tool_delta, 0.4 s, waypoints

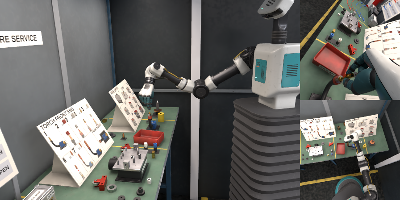R -22 426 1357, 0 100 1, -35 1 -94, 2, tips 15 34 124, 16 57 125, 7 45 63, -10 42 56, -22 42 51. Base. Camera 600, -1 27 96, 100 4 0

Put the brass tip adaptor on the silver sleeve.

R503499518496497500498t502515495i503486495m500499501r500500500l501499501 B500500500
